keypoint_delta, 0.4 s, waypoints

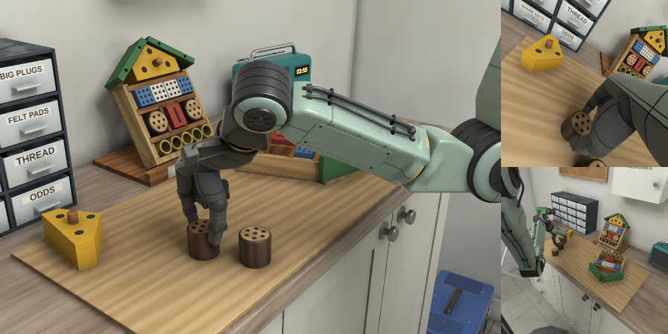R -73 410 713, 0 100 0, -57 0 82, 28, tips 20 23 148, 20 86 150, 8 52 88, -13 49 78. Base. Camera 469, 0 40 92, 100 0 0

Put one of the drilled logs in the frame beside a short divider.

R502471506492500512510500486t501518497i502482497m500500493r500500496 B500500500
